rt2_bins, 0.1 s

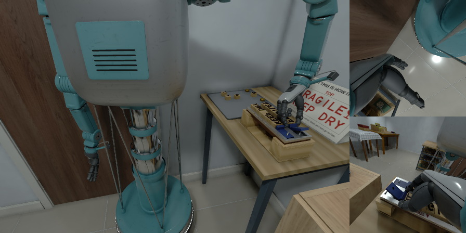R -75 -567 899, -47 -13 -87, -28 96 1, 18, tips 15 23 124, 15 70 125, 6 43 74. L -74 279 542, -82 -3 -57, -54 -29 79, 96, tips 15 12 123, 21 -106 124, 4 -106 125. Base. Camera -648 -204 1268, 85 8 -52, 8 -100 -3

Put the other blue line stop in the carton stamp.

0 128 128 128 128 128 128 206 128 128 128 128 128 128 128 128 128 128 128 128 128 128 128 0 128 128 128 128 128 128 128 128 128 128 128 128
